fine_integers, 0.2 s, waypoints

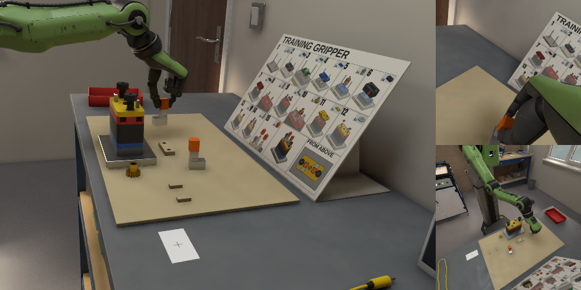R 707 -136 93, 1 11 -99, 99 -11 -1, 8, tips 15 29 124, 16 58 126, 7 45 63, -10 43 56. Base. Camera 248 -919 340, 59 73 -36, 80 -60 9
70651,-13609,9252,-22862,-20366,-1191,804,1500,2864,12419,1570,5831,12570,673,4505,6309,-1008,4295,5599,0,0,0

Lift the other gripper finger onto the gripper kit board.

70588,-13685,6940,-22949,-20361,-1244,0,1614,4257,12020,1817,4412,12025,669,4509,6304,-1005,4216,5564,2,0,4
